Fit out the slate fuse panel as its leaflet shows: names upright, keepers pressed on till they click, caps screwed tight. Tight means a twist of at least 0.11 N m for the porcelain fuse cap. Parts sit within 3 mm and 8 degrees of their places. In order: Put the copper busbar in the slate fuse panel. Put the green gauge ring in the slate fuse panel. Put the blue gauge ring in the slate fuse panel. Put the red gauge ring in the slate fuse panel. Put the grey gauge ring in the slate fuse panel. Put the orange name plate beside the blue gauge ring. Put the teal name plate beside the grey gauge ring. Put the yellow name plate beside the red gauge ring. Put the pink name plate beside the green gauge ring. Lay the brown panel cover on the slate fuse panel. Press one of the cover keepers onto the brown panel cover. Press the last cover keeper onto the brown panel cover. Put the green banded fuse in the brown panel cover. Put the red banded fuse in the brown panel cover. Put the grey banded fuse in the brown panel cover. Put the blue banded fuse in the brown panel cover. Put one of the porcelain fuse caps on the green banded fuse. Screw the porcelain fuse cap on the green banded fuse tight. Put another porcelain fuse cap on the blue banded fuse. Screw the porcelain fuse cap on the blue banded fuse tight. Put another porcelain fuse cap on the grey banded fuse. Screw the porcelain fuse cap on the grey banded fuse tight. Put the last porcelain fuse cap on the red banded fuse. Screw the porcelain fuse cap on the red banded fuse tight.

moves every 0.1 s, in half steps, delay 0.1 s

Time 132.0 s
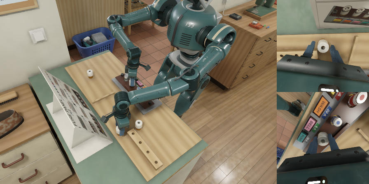C546 R498704460501600500478500402035e468644527 L483709380495600498463500593051e558639401

R501500503500616500500
R499500504500616500500
R499500504500616500500
R499500504500614500500
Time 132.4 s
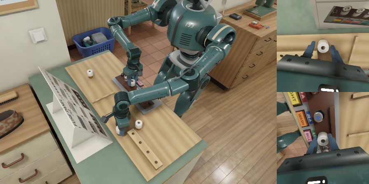C546 R499704459501600499413500450035e469647528 L483709380495600498463500593051e558639401

R501500503500614500500
R502500504500614500500
R501500506500616500500
R501500506500616500500
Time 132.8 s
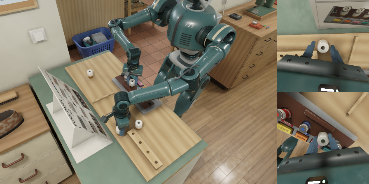C546 R499704458500600499404500529035e470651528 L483709380495600498463500593051e558639401

R502500504501616498500
R502500504501614498500
R502500504501616498500
R503500502500614500500
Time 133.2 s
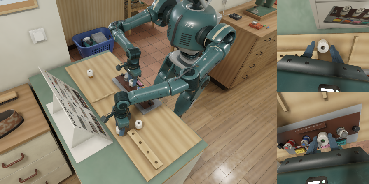C546 R498704457499600499457501590035e471655528 L483709380495600498463500593051e558639401

R503500502500614500500
R503500502500614500500
R503500502500616500500
R503500502498608499500
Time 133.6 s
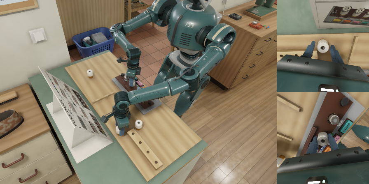C546 R497705457498600500537501593035e473660528 L483709380495600498463500593051e558639401

R503500502498596499500e506514502
R502500501501570498500
R502500501501534498504
hold
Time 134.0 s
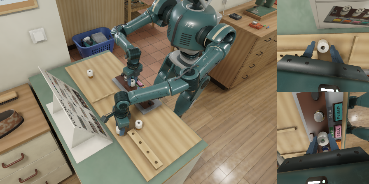C546 R497705458499600501576500565035e474662528 L483709380495600498463500593051e558639401

hold
R502500501500502500500
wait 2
R502500501500502500514 L500500500500500500469
R502500501500502500511
hold
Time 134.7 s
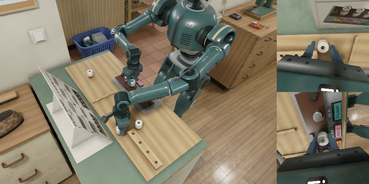C546 R497705458499600501577501564044e474662528 L483709380495600498463500593041e558639401

hold
hold
hold
R500490500
R502470501
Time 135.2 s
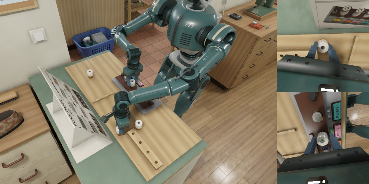C546 R497704458499600501577501564046e474662528 L483709380495600498463500593035e558639401

R492458504500494500500
R473460511500484500500
R455472516500464500500 L501492506
R447486517500438500500e476462532 L504478515
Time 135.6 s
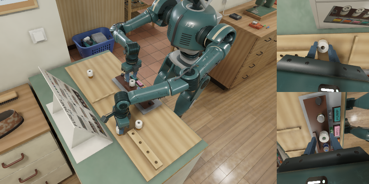C546 R492696460499600500568501573046e471657531 L483709381495600498463500593035e559638400

R449494518500418500505e475454534 L510464536
R450496517500410500500e481462531 L522458563e539462464
R453498516500408500500e486474527 L533462590e545460470
R455500513500410500500 L539468599
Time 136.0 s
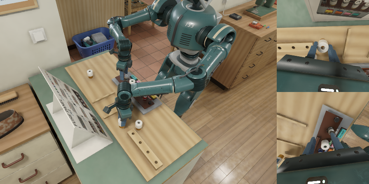C546 R483695463499600499514501599051e467649537 L487701392494600497463501593035e566632394

R454500515500410500500 L542472606
R453498516500410500500 L541472610
R453500516500410500500 L538474611
R454502515500410500500 L538474611
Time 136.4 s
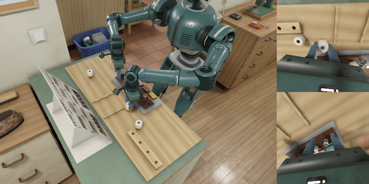C546 R474695466500600499452501588051e465646542 L496695415494600497463501593035e571627391

R452502513500410500500 L538472611
R453500516499410502500 L537474610
R452500518500408500500 L534478603
R453498516500410500500 L528484587e477482516
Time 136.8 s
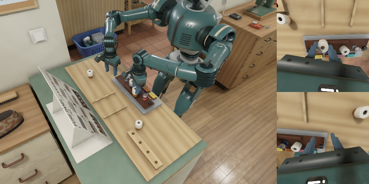C546 R465696470500600499408501540051e464644545 L503690437495600497463501593035e568623393

R451498515500410500500 L519492564
R452500518500410500500 L512500539
R452502518500410500500 L505506521
R451502515500408500500 L503508509
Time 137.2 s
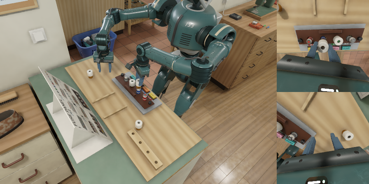C546 R455696474501600500403501478051e464642548 L506689447495600498463500593035e565622395

R452502513500408500500 L502506504
R454502515500410500500
R454502517499410502500 L500502500
R454502517499410502500
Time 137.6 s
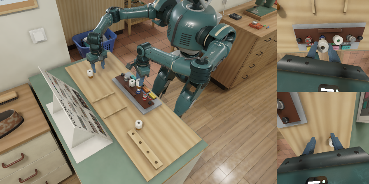C546 R444696478501600500436501423051e464640550 L507690447495600498463500593035e565622396

R450502519500414500500
R443504519500418500500
R446508519500438500500
R458512515500468500500
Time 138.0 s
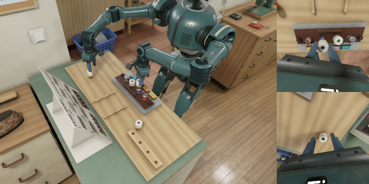C546 R433697483501600500486501401051e464640550 L507690447495600498463500593035e564622396

R474510509500490500500
R488506504
hold
hold
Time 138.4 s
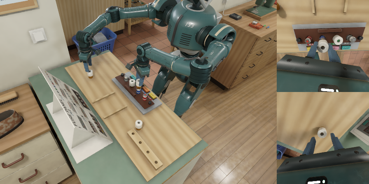C546 R429698484501600500491501400051e464640549 L507690447495600498463500593035e564622396

hold
L498508499500500500505
L498518499
L500526500
L502530501
L500532500
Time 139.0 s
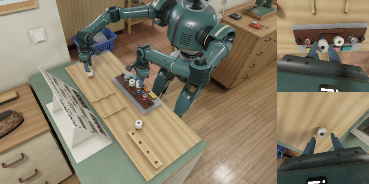C546 R429698484501600500491501400051e464640549 L507694447495600498463500593036e564625396

L500534500
L500530500
L500522500
L499512502
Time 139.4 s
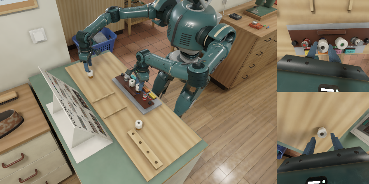C546 R429698484501600500491501400051e464640549 L506701447495600498463500593036e563628396

hold
L500504500
hold
L500504500500500500515
L500504500500500500510
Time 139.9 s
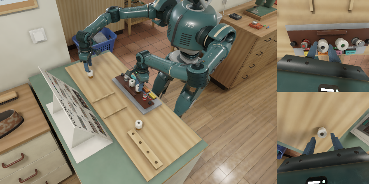C546 R429698484501600500491501400051e464640549 L506701447495600498463500593036e563628396

L500504500
hold
L500500500500496500500
L501500498500480500500
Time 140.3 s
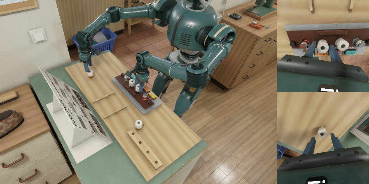C546 R429698484501600500491501400051e464640549 L506702447495600498463500593046e563629396

L501500498501460498500
L501498498501432498500
L500498500502412497500e494496505
L500498500504400498500
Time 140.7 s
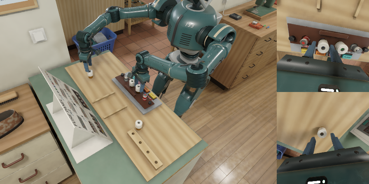C546 R429698484501600500491501400051e464640549 L506702446497600497433500574046e562629397

L500498500504396498500
L502500501504394498500
L502500501503398499500
L502500501504406501500
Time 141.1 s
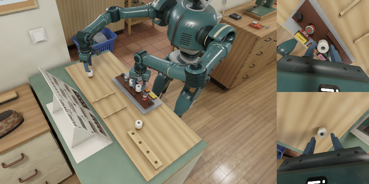C546 R429698484501600500491501400051e464640549 L506702445500600499400500509046e562630397

L500498500504416501500
L500498500503438499500
L500500500500458500486
L500500500500478500500
